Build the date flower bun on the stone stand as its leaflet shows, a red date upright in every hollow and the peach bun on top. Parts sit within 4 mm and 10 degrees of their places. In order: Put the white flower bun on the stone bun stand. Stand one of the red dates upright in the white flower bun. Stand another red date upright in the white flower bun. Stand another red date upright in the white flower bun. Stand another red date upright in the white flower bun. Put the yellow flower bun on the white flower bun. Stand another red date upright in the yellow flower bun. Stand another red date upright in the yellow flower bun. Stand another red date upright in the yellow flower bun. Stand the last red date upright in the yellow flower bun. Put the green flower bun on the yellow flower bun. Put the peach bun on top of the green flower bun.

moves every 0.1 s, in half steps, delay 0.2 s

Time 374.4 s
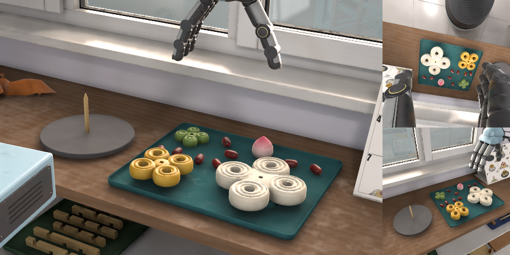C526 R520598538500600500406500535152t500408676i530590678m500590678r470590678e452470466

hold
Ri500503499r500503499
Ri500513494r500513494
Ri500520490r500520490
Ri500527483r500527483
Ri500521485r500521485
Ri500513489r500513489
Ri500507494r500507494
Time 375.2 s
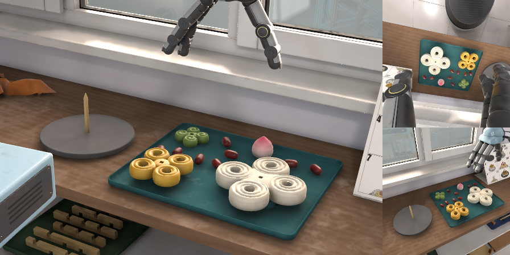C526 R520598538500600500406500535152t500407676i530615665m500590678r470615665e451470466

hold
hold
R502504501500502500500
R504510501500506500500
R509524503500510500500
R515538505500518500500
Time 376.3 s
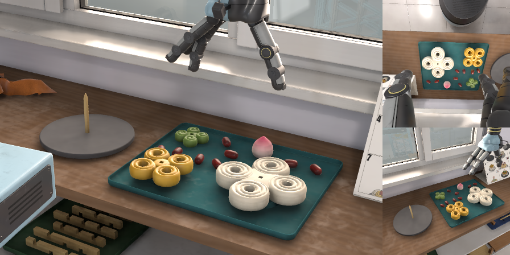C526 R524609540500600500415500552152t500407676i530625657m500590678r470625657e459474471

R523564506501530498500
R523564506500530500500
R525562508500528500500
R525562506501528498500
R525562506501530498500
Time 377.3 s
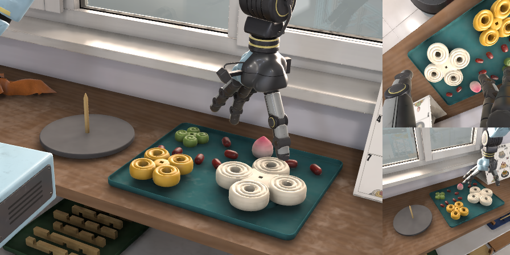C526 R538644544500600499457500590152t500407676i530625657m500590678r470625657e479491490

R509526505500512500500
R503512503500506500500
hold
hold
R500500500
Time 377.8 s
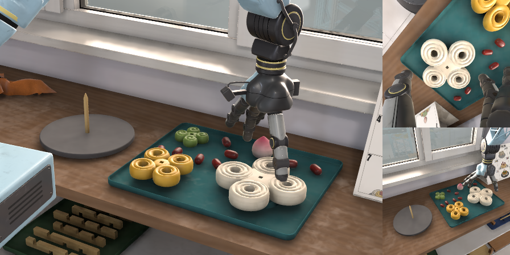C526 R542654545500600499472500596152t500407676i530625657m500590678r470625657e484498495

hold
R500502500t500504500m500496500
R499506502t500503501i500499501m500495502r500499501
R499514502t500513505i500494505m500479506r500494505
R500522500t500501499i500500501m500499499r500500501
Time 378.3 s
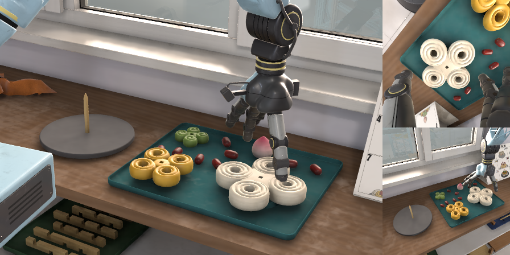C526 R542654545500600500472500596152t500409676i530625657m500589678r470625657e484498495

R498530499t500506502i500499501m500492502r500499501
R498536499t500515503i500495504m500478503r500495504
R500538500t500497498i500502498m500505498r500502498
R500538500t500503500i500499501m500497500r500499501
R499536502t500490496i500505496m500518495r500505496
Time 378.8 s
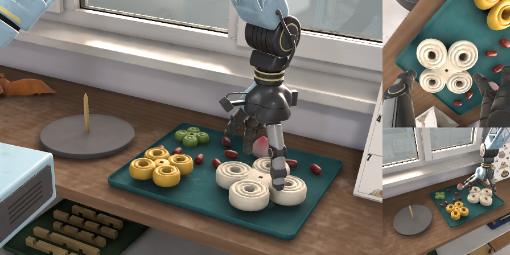C526 R541660545500600499472500596131t500418679i530621660m500572683r470621660e487501498

R499532502
R498524499i500502498r500502498
R500512500
R500506500
hold
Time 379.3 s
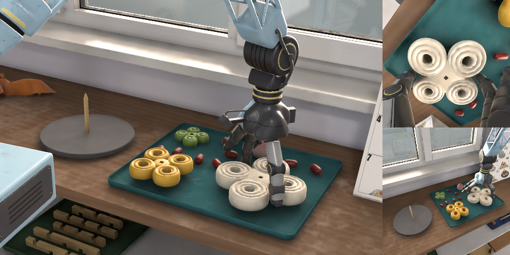C526 R541670546500600499472501596148t500413676i530625657m500584679r470625657e491507501

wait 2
Rt500503500m500499499
Rt500506500m500496499
Rm500496500
Rt500504500m500495500
Rt500503500m500495500
Rm500495500
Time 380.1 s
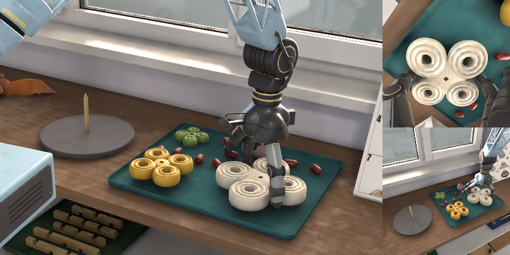C526 R541670546500600500472500596139t500418676i530625657m500581678r470625657e491507501

Rt500503500m500495500
Rt500503500m500495500
Rt500503500m500495500
Rt500503500m500495500
Rt500503500m500495500
Rt500503500m500495500
Rt500504500m500500501
Rm500501500
Rt500501500m500495501
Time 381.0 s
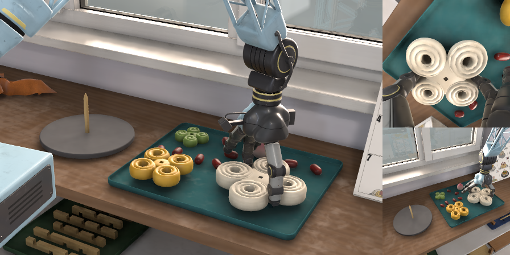C526 R541670546500600500472500596121t500426676i530625657m500570678r470625657e491507501

Rt500505501i500495504m500486501r500495504
Rt500510502i500493506m500479501r500493506
Rt500512502i500492506m500478501r500492506
Rt500513501i500492506r500492506
Ri500492506m500479500r500492506
Ri500492505r500492505
Ri500492505m500478500r500492505
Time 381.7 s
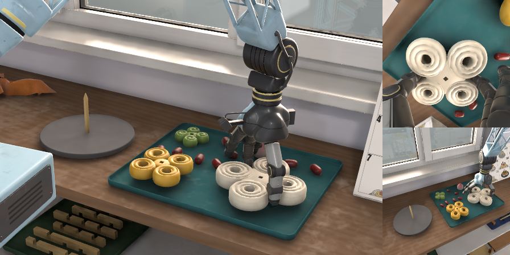C526 R541670546500600499472501596117t500427677i530616664m500567678r470616664e491507501

Ri500492505r500492505
Ri500492505r500492505
Ri500492504r500492504
R500496500i500491504r500491504
R500490500
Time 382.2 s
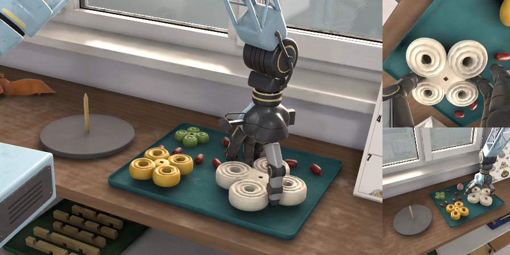C526 R541670546500600500472500596116t500428676i530604672m500567678r470604672e491507501

R498478499
R498458499
R498442499
R493432502
R484428509
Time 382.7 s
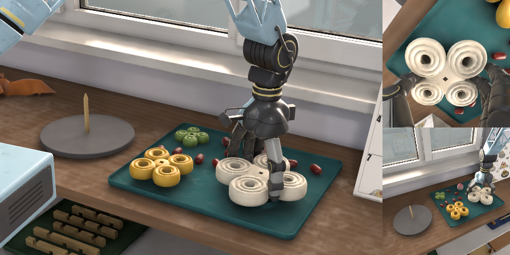C526 R541666545500600500472500596116t500427676i530595676m500566678r470595676e489504499

R470428519500500500500
R457432526
R449440533500502500500
R445448538
R444464540
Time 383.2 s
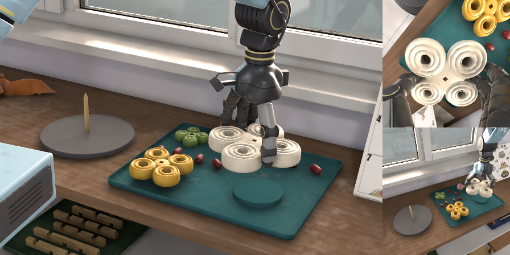C526 R535648549500600500472500596116t500427676i530595676m500566678r470595676e479493495

R445476538
R445486536
R443490536
R443490538499502502500
R442490541
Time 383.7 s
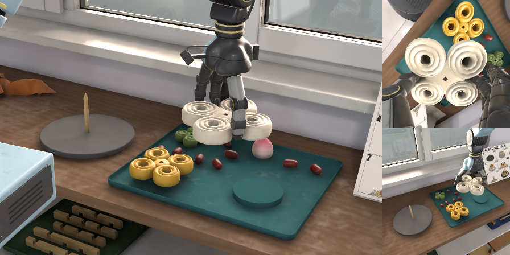C526 R520639559501600500473500596116t500427676i530595676m500566678r470595676e468488497

R439490543i500499501m500481501
R436490544
R435490543
R432494544
R430496544
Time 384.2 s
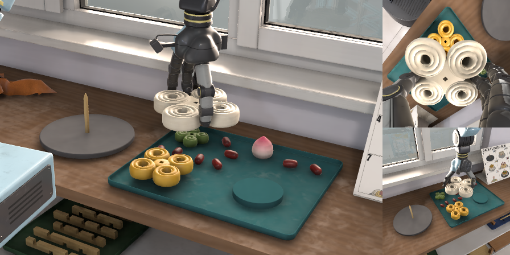C526 R504637571500600500474500596116t500427676i530595676m500566678r470595676e460486502

R430496544500502500500
R430496544
R430494544
R430494544
R433494543502500501500
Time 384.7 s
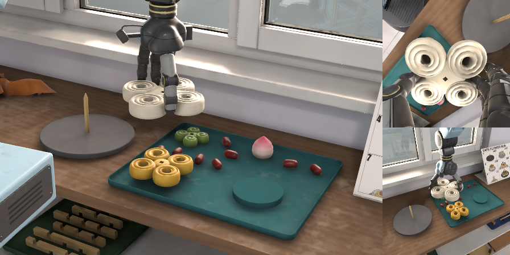C526 R485636583500600500475500597116t500427676i530594676m500566678r470595676e451486508

R432496544
R432496544
R430498544500500500500
R431498542
R433496543
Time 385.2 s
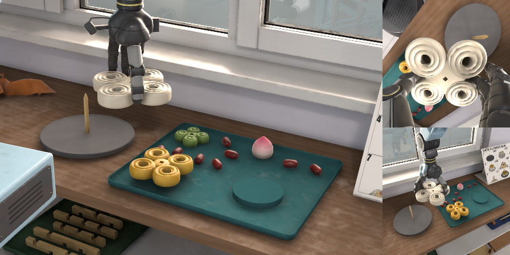C526 R467636595500600500475500597116t500427676i530594676m500566678r470595676e443487514

R435496541
R440498541
R443504538502502501500
R449514533
R457522526
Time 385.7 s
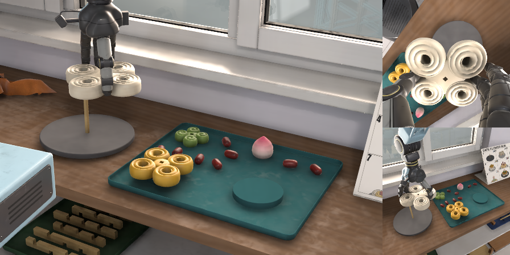C526 R449636607500600500475500597116t500427676i530594676m500566678r470595676e435490521

R471518518
R484510509
R492502504
hold
hold
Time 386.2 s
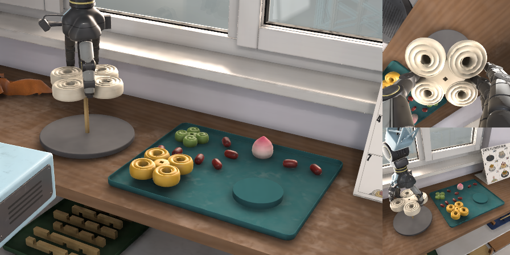C526 R439640613500600500476500597116t500427676i530594676m500566678r470595676e431494527

hold
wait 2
R500500500
hold
R499504502498500499500
R499504504
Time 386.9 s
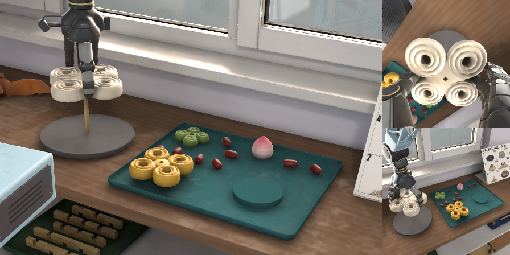C526 R439641613500600501476499597116t500427676i530594676m500566678r470595676e431495527

R497508503
R497508501
R497510501
R499510502
R500510500
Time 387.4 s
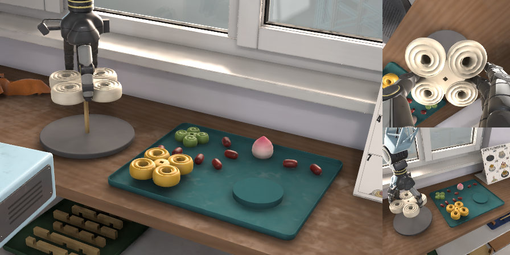C526 R438643614500600500476500597116t500427676i530594676m500566678r470595676e431496529

R500508500
R500508500
R502508501
R502508501
R503508499
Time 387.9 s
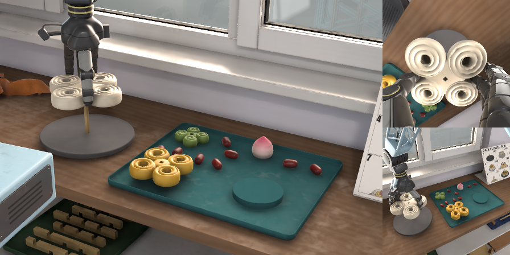C526 R438647614500600500476500597116t500427676i530594676m500566678r470595676e431498530

R503510499
R500510500
R500508500
R500508500
R500508500
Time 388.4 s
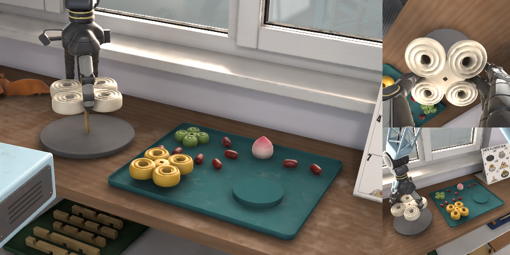C526 R439650614500600500476500597116t500427676i530594676m500566678r470595676e431499532

R500508500
R500508500
R500508500
R500508500
R500508500
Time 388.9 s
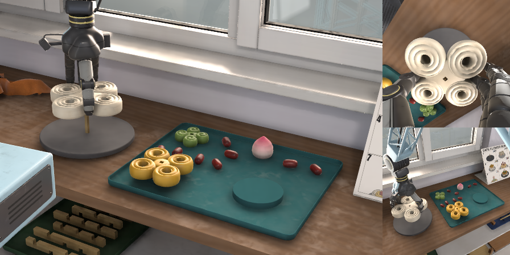C526 R438653614500600500476500597116t500427676i530594676m500566678r470595676e431501533

R500506500
R500504500
hold
hold
hold
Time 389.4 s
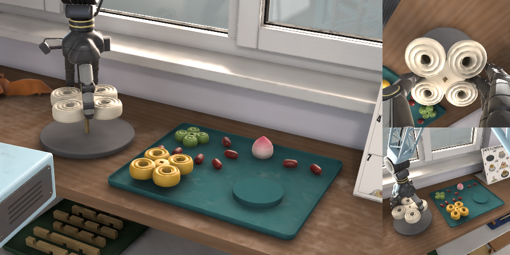C526 R438655614500600500476500597116t500427676i530594676m500566678r470595676e431502534

hold
R502500501
R502502501
R503506499
R503508499
R500508500
R500508500
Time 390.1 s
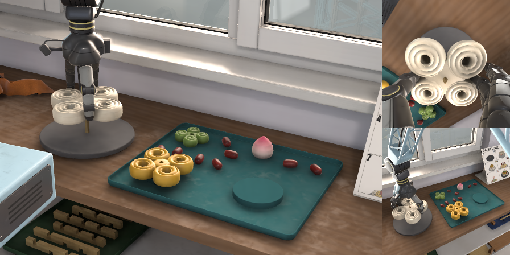C526 R439656614500600500476500597116t500427676i530594676m500566678r470595676e432503535

R500508500
R502508501
R502508501
R502510501
R502510501
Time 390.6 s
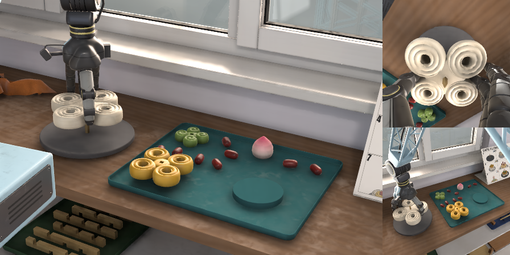C526 R439659614500600500476500597116t500427676i530594676m500566678r470595676e432504536

R502510501
R502510501
R502510501
R502510501
R502510501
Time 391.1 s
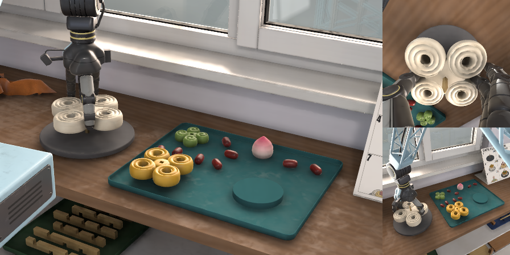C526 R439662614500600500476500597116t500427676i530594676m500566678r470595676e432506538

R502510501
R503510499
R501510498
R500512500
R500512500t500514502m500482500
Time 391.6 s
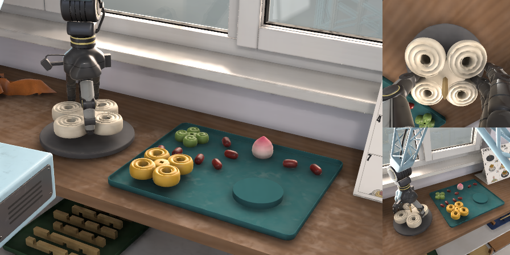C526 R439665614500600500476500597116t500427676i530594676m500566678r470595676e432508539

R500510500
R501508498
R501508498
R500508500
R500508500
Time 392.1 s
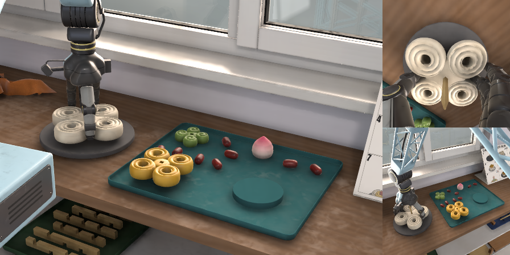C526 R439669614500600500476500597116t500427676i530594676m500567678r470595676e432510541

R500508500
R500508500
R500506500
hold
R500502500
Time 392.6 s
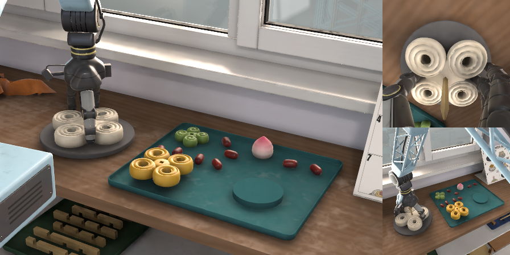C526 R439671614500600500476500597116t500427676i530594676m500566678r470595676e433512542

hold
hold
R500498500
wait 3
R500500500t500510501m500487500
Rt500503500m500496500
Rt500499500m500501500
hold
Rt500499500m500501500
hold
Rt500496501i500502499m500504501r500502499
Rt500491501i500513494m500511500r500512494
Rt500484500i500517491m500516500r500520489
Rt500490501i500520488m500514500r500517490
Rt500492499i500514490m500507500r500514490
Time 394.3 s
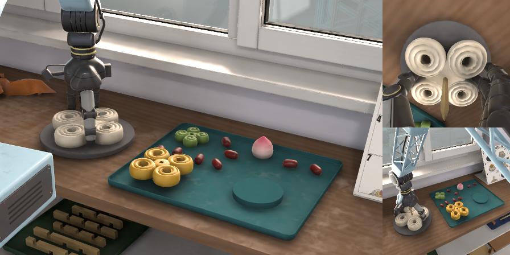C526 R439671614500600500476500597129t500421677i530598675m500573678r470599674e433512542

Ri500511491r500511492
Rt500499499i500505496r500508494
Rt500501499i500508493r500505496
Rt500502500
Rt500502500r500502498
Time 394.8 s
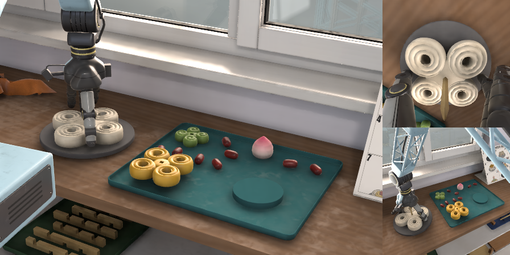C526 R439671614500600500476500597152t500408676i530617664m500587678r470623658e433512542

Ri500505496
hold
R500496500i500503497r500503497
R500490500i500501499
R500476500
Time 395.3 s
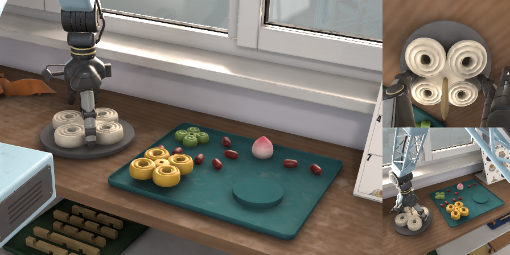C526 R439671614500600500476500597152t500411676i530624657m500587678r470622659e433512542

R500462500
R500452500
R500446500
R501444498
R501442498
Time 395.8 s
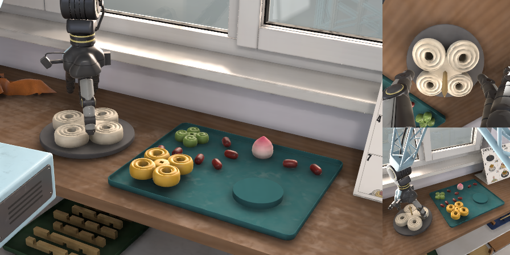C526 R439662614500600500476500597152t500411676i530625657m500587678r470622659e432507539

R501444498
R500444500
R501450498
R501458498
R500472500
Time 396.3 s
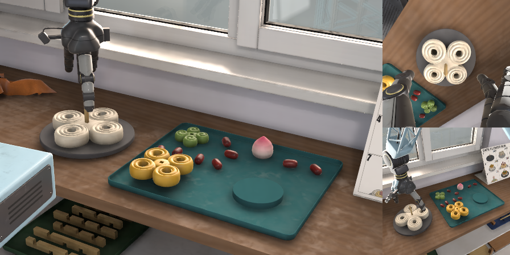C526 R439647614500600500476500597152t500411676i530625657m500587678r470622659e431499531

R501482503
hold
R500496500
hold
hold
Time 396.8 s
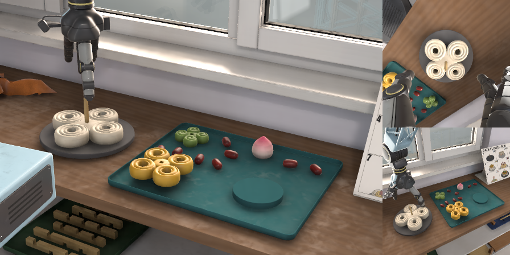C526 R439641614500600500476500597152t500411676i530625657m500587678r470622659e431495528

Rt500495497i500495505m500500499r500502498
Rt500503501i500493506m500492502r500494505
Rt500512504i500493506r500494505
Rt500511504i500493505m500492502r500493505
Rt500512504i500493505m500492502r500493505
Rt500512504i500493505m500492502r500493505
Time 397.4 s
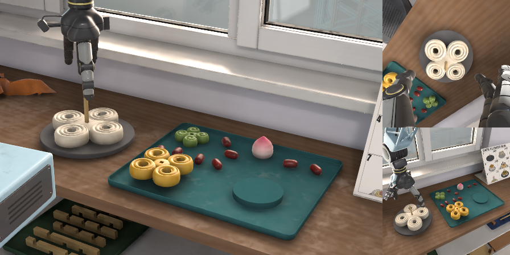C526 R439641614500600500476500597141t500416678i530618663m500580680r470615665e431495528

Rt500512504i500493505m500492502r500493505
Rt500512503i500493505m500492502r500493504
Rt500512502i500493505m500492501r500492504
Ri500493504m500492501r500492504
Rt500507501i500492504m500492501r500492504
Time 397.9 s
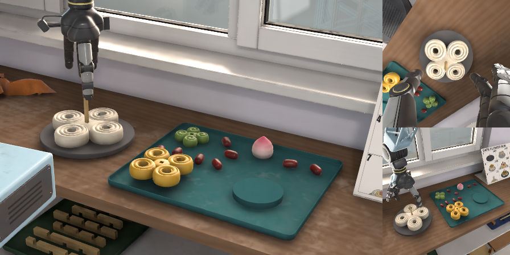C526 R439641614500600500476500597113t500432683i530607670m500568682r470601675e431495528

Rt500506501i500492504m500492501r500492504
Rt500505500i500492504m500492500r500492503
R505500498t500504500i500492504m500492501r500492503
R512500496500502500500i500492503m500492500r500492503
R522498493500506500500t500502500i500492503m500492500r500492503
